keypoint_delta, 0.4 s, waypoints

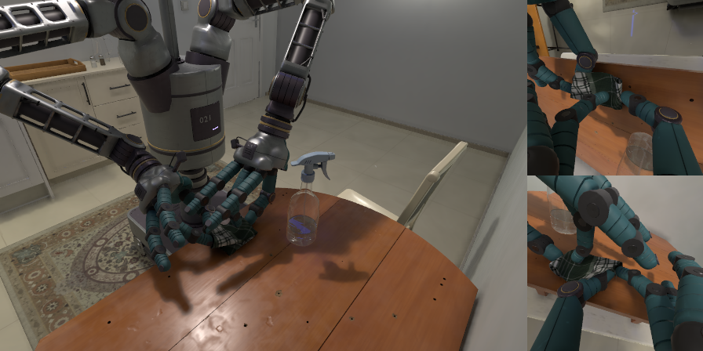R -131 518 547, 72 34 -61, -49 -38 -79, 0, tips 0 -15 233, 37 124 232, 0 12 236, -37 124 233. L -41 525 625, -30 89 -34, 58 46 67, 24, tips 0 27 231, 37 -163 208, 0 -25 235, -37 -164 207. Camera 1354, 1 53 85, 100 -2 0

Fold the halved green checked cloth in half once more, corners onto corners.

R500500500t500515493i500500500m500478489r500500499 L503499503503503503497499497t500501501i500499499m500499500r500500500
